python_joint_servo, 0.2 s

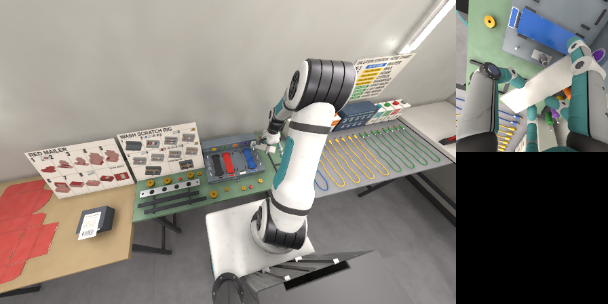R joints 25 29 115 0 36 7, 492 -199 137, 0 0 -100, 84 -54 0, 46, tips 0 -31 132, 90 -31 144, 18 26 133, -18 25 133, -90 -30 145. Torso joints 756. Base. Head -14 54. Camera 13 168 872, 56 -14 -81, -25 -97 0
arm.servo_j([0.434, 0.505, 2.007, 0.004, 0.630, 0.128])
arm.gripper.move(0.046)
arm.move_thumb(0.000, -0.031, 0.132)
arm.move_index(0.090, -0.031, 0.144)
arm.move_middle(0.018, 0.026, 0.133)
arm.move_ring(-0.018, 0.025, 0.133)
arm.move_little(-0.090, -0.030, 0.145)
torso.move(0.756)
base.move(0.000, 0.000, 0.000)
head.move(-0.250, 0.950)

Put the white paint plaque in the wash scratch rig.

arm.servo_j([0.400, 0.471, 2.067, 0.002, 0.605, 0.287])
arm.gripper.move(0.031)
arm.move_thumb(0.000, -0.023, 0.128)
arm.move_index(0.090, -0.030, 0.145)
arm.move_middle(0.019, 0.016, 0.129)
arm.move_ring(-0.017, 0.018, 0.129)
